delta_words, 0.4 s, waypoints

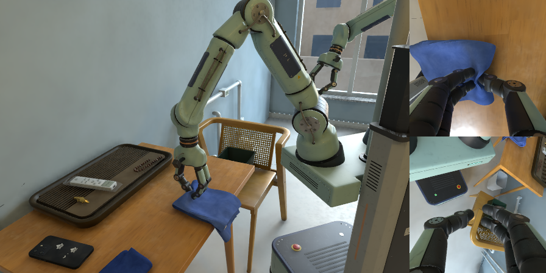R 521 391 1387, -43 86 -26, -90 -39 19, 16, tips 0 -19 176, 15 19 178, -15 19 178. L -65 586 866, 0 100 0, -89 0 46, 4, tips 0 12 177, 15 -14 178, -15 -16 178. Camera 1384, -1 41 91, 100 4 0

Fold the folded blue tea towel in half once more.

R right 0 close 1t500500500i500500500m500500500 L left 53 down 4 away 26 tipaway 0 close 4t500489495i500508497m500509497
